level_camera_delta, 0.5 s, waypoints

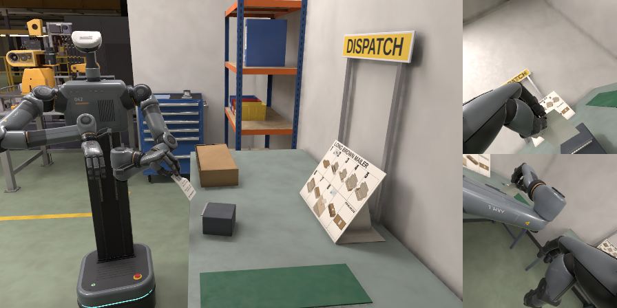R -538 508 1265, 4 99 -9, 46 -10 -88, 71, tips 17 3 124, 28 90 124, 6 90 125, -16 90 121. L -205 457 1144, 76 64 -10, -64 76 9, 0, tips 17 -39 123, 24 -51 125, 6 -52 125, -12 -46 120. Base. Camera 1522, 0 31 95, 100 -1 0

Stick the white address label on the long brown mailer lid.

R500500500500500500499t500500500i500500500m500500500r500500500 L512487493500505500500t501490497i499507497m500503498r500500500
